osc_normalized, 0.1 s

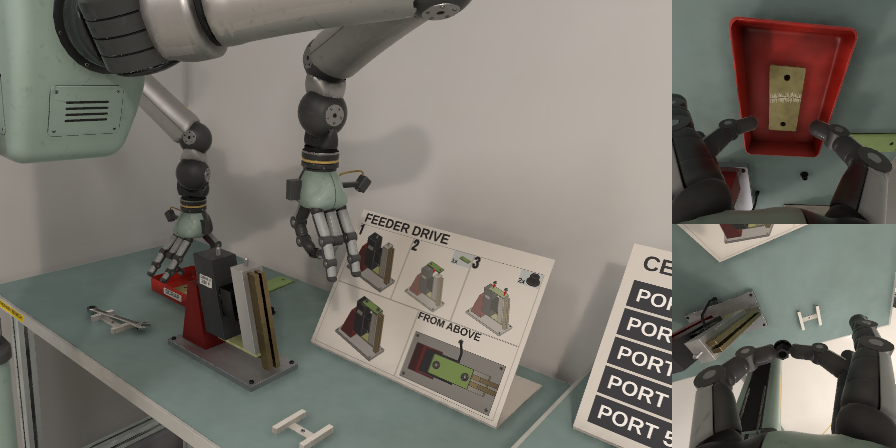R 364 -259 265, 0 0 -100, -17 -99 0, 14, tips 0 -18 130, 23 79 145, 0 14 131, -23 78 145. L 457 244 68, 0 0 -100, 100 6 0, 56, tips 0 37 134, 23 -102 130, 0 -36 136, -23 -98 133. Base. Camera -307 -938 598, 70 66 -28, 70 -71 6

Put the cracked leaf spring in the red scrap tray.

[0.000, 0.000, 0.000, 0.000, 0.000, 0.000, 1.00, 0.000, 0.000, 0.000, 0.000, 0.000, 0.000, 0.000, 0.000, 0.000, 0.000, 0.000, 0.000, 0.012, -0.002, 0.008, -0.002, 0.001, 0.014, 0.17, 0.000, -0.018, -0.027, 0.000, 0.000, 0.000, 0.000, 0.018, -0.026, 0.000, 0.000, 0.000, 0.000, 0.000, 0.000]
